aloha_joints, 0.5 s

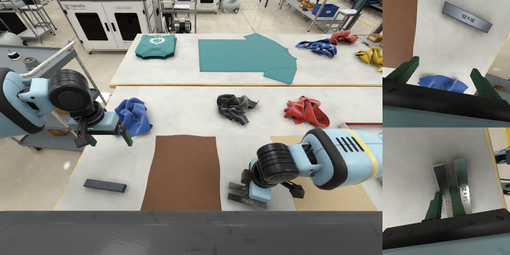R joints 99 50 -109 135 64 -76 16, 305 -193 836, -1 0 -100, -96 28 1, 20. L joints 107 58 -92 119 86 -87 62, 424 262 946, 0 0 -100, 0 100 0, 110. Torso joints 453. Base. Head 0 52. Camera 161 0 1361, 62 0 -79, 0 -100 0
[1.867, 1.006, -1.601, 2.075, 1.495, -1.510, 1.074, 1.00, 1.727, 0.867, -1.906, 2.354, 1.120, -1.333, 0.281, 0.18, 0.453, 0.000, 0.000, 0.000, 0.000, 0.908]

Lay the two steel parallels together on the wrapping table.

[1.866, 1.005, -1.602, 2.075, 1.495, -1.509, 1.074, 1.00, 1.727, 0.866, -1.906, 2.353, 1.121, -1.333, 0.280, 0.32, 0.453, 0.000, 0.000, 0.000, -0.001, 0.907]
